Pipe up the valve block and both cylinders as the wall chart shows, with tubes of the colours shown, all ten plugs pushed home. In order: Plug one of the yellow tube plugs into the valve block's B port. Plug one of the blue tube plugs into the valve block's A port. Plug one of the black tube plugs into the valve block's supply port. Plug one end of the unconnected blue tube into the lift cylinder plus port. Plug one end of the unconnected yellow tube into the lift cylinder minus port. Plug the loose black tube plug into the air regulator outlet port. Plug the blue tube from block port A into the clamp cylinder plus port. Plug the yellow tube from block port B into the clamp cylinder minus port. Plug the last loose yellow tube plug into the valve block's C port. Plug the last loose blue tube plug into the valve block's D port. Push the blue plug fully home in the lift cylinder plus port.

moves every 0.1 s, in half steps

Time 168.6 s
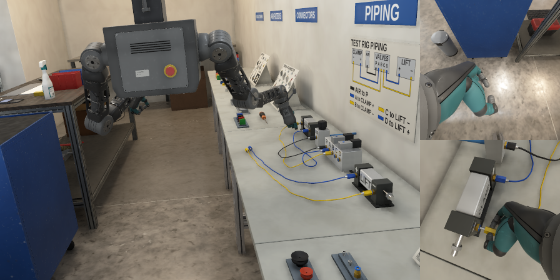C518 R607652754541572556504560420003t518533606i518559608m507545563r490543556e533591676 L398613752529580553584453526013t517473606i517433608m506456574r490459566e364602665

R503504502
hold
R504496501
R507494500
R507494500
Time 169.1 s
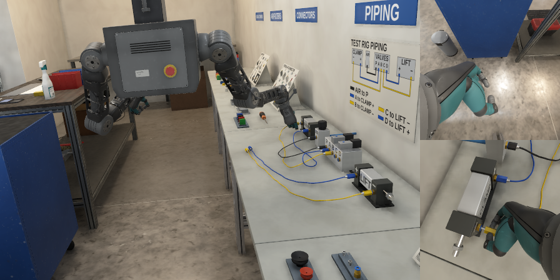C518 R607652754541572556503560420003t518534606i518559608m507545563r490543556e534590677 L398613752529580553584453526013t517473606i517433608m506456574r490459566e364602665

R504496501t501509495i502491496
Rt501511494i502489495
Rt502513493i503488494
Rt502515491i503485492
R509498502t502517490i502484490
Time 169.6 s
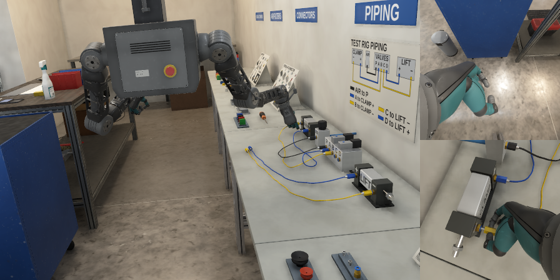C518 R607652754541572556503560420003t518534606i520558608m507545563r490543556e534590677 L398613752529580553584453526013t517473606i517433608m506456574r490459566e364602665

R516496505
R519494505t503518489i503483490
R522490504t503518490
R524486505
R526486505
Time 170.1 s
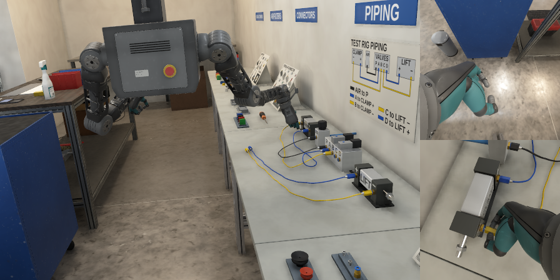C518 R609652754540573556503560420002t517535605i518559608m507545563r490543556e535588678 L397613752529580553584453526013t517473606i517433608m506456574r490459566e364602665

R528484506
R528484506
R528486506
R528488503
Rt504516491i504481489
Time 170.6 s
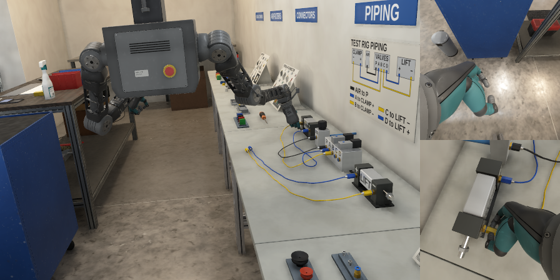C518 R610652754540573556503560420002t516535605i518559608m507545563r490543556e537587679 L397613752528580553584453526013t517473606i517433608m506456574r490459566e364602665

R522488504
R514492501
R507494500
R501498498
R498500499
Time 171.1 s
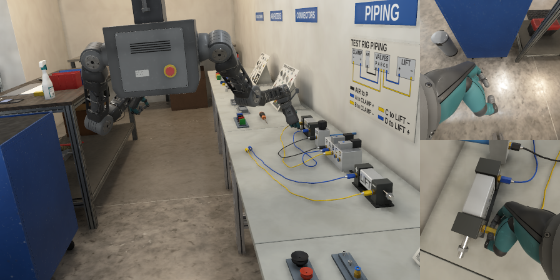C518 R610652754541572556503560420002t517535606i518558608m507545563r490543556e535588678 L398613752529580553584453526013t517473606i517433608m506456574r490459566e364602665

R496500499
R496500499
hold
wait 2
R500498500t502513493i503486492
Rt500505498i501495498
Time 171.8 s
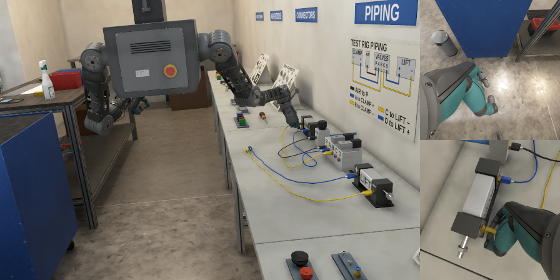C518 R610652754541572556504560420002t517534606i518558608m507545563r490543556e535589678 L398613752529580553584453526013t517473606i517433608m506456574r490459566e364602665

Rt500499500i500501500
Rt500497501i500503500
Rt500495500i499504499
Rt500492500i499507499m500499505r500498504
Rt500495500i499507499m500498507r500499505
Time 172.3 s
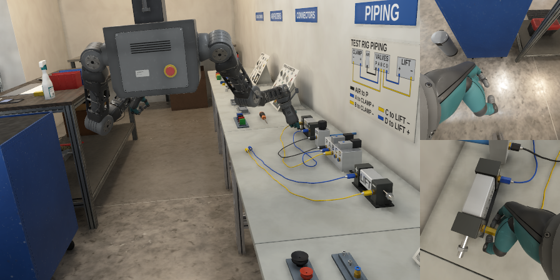C518 R610652754541572556504560420012t517527606i517565608m507544565r490542558e535589678 L398613752529580553584453526013t517473606i517433608m506456574r490459566e364602665

Ri500503500m500498508r500499505
Rt501501500m500500506r500499506
Rm500501504
Rm500501503r500499504
hold
Rm499500502
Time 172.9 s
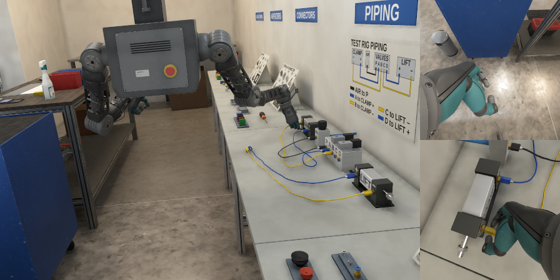C518 R610652754541572556503560420013t518527606i518567608m507543573r490541566e535589678 L398613752529580553584453526013t517473606i517433608m506456574r490459566e364602665

R498498499
R488486489e495516481
R478474476500498500500
R468468463497488498500
R463466457493478492500
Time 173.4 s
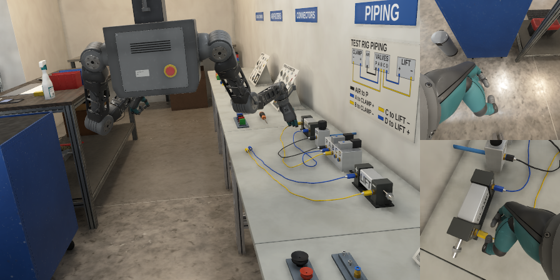C518 R606647750539572557507559420013t518528606i518567608m506543575r490541566e532595671 L398613752529580553584453526013t517473606i517433608m506456574r490459566e364602665

R457468454491470488500
R452472454491466488500
R451478452491466488500
R451482452491466488500e489526416
R451484452490464487500e505518408
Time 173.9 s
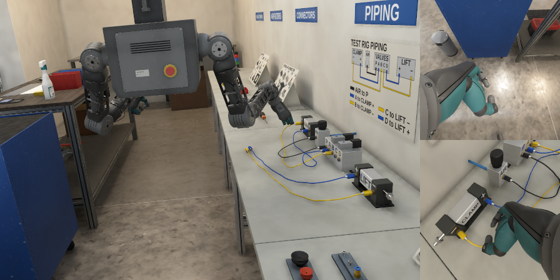C518 R591639736528574562540549423013t518528606i518567608m506543575r490541566e525605650 L398613752529580553584453526013t517473606i517433608m506456574r490459566e364602665

R452486451488464489500e505512408
R452490451490466490500e498506413
R449494451491466488500e495502414
R449496451491464488500
R449496448491464488500
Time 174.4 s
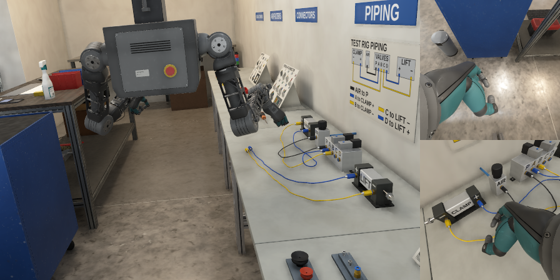C518 R577637722516577562568537437013t518528606i518567608m506543575r490541566e525606626 L398613752529580553584453526013t517473606i517433608m506456574r490459566e364602665

R450496450491466488500
R452498451490466490500
R454500452490466490500e510474417
R452500451491466488500e513468417
R452500451491466488500e511464420
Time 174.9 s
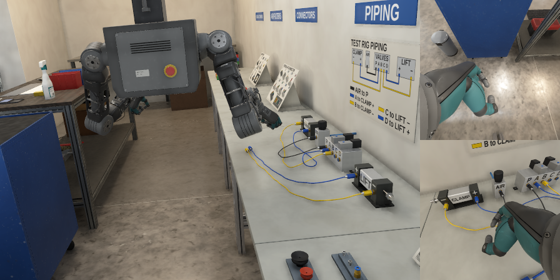C518 R565637710507580559587525456013t518528606i518567608m506543575r490541566e526600603 L398613752529580553584453526013t517473606i517433608m506456574r490459566e364602665

R452504451491464488500e511458423
R452508451491464488500e513454427
R453510449491466488500e512450431
R450514450490466490500e513448437
R449518451490466490500e514446443
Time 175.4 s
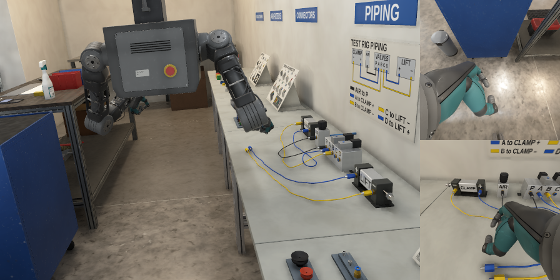C518 R552639696497585552598512485013t518528606i518567608m506543575r490541566e529588584 L398613752529580553584453526013t517473606i517433608m506456574r490459566e364602665

R454520452491464488500e516448449
R455522453491464488500e517448455
R457530454491466488500e517454465
R457536457491468488500
R459540461493478492500
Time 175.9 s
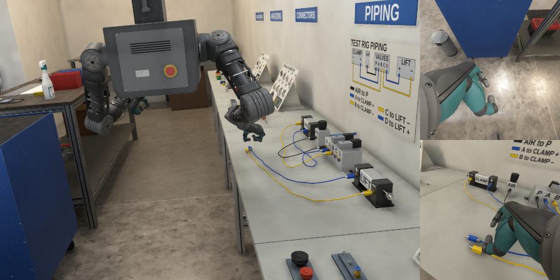C518 R538647682492590542598500519013t518528606i518567608m506543575r490541566e533575573 L398613752529580553584453526013t517473606i517433608m506456574r490459566e364602665

R463540467497488498500
R471536475e499492494
R481528483e507496500
R493514490
hold
